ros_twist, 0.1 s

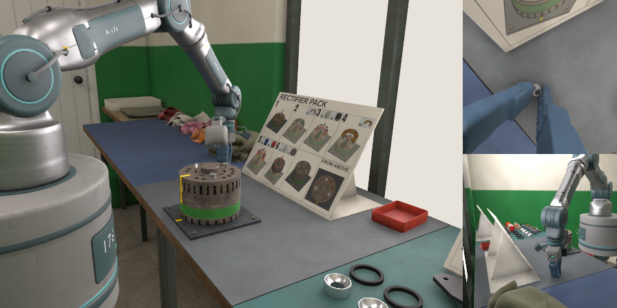R 421 496 12, -7 -19 -98, -35 -91 21, 12. Camera 328 -631 399, 10 96 -27, 99 -11 0

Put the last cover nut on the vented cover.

twist: {linear: {x: 0.000, y: 0.002, z: 0.056}, angular: {x: 0.00, y: 0.00, z: 0.00}}
gripper: {position: 0.009}
